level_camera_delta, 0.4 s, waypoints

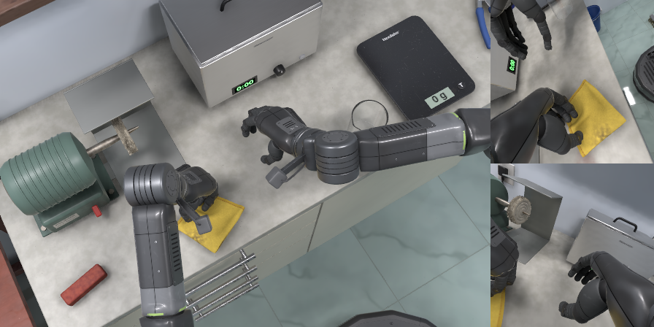R -18 1019 417, -35 94 4, -49 -21 85, 46, tips 15 16 124, 21 77 126, 4 78 125, -12 78 122, -27 80 110. L -140 1082 304, -17 96 -24, -64 -29 -71, 23, tips 15 -28 124, 21 -67 125, 4 -66 124, -13 -63 122, -27 -65 109. Camera 1103, -4 94 35, 100 4 0

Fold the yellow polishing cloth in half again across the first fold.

R500500500500500499499t500500500i500500500m500500500r500500500l500500500 L501500501490500510507t500503500i500496500m500496501r500494500l500494500
